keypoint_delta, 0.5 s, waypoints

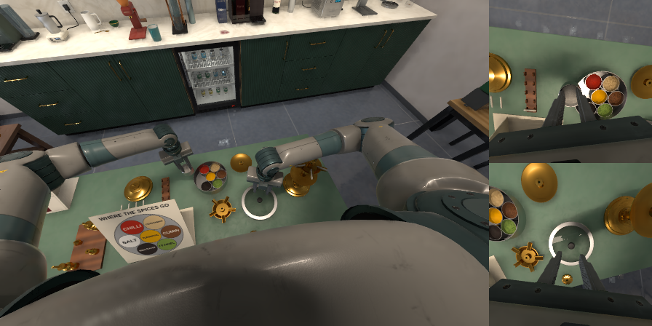R 76 695 258, 0 100 0, 98 0 -21, 44. L -296 736 392, 0 100 0, 89 0 46, 28. Base. Head -12 60. Camera 864, 0 87 50, 100 0 0

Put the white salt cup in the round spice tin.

R500500500 L547521485506501501497501496 B500500500
